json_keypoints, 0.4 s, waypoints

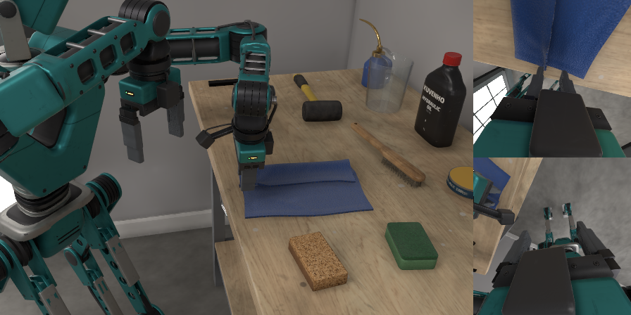R 346 26 1079, 0 0 -100, 0 -100 0, 94. L 424 197 934, -15 18 -97, 63 -74 -24, 34. Camera 843 -490 1486, -46 71 -53, 84 54 1
{"right": {"points": [345.8, 25.6, 1198.8, 346.0, 82.6, 1078.8, 345.9, -31.4, 1078.8]}, "left": {"points": [442.2, 175.5, 1050.4, 440.9, 177.6, 927.5, 407.0, 217.3, 940.3]}}

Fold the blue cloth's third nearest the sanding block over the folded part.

{"left": {"points": [471.5, 142.1, 1056.4, 477.3, 135.1, 933.7, 443.4, 176.1, 941.6]}}
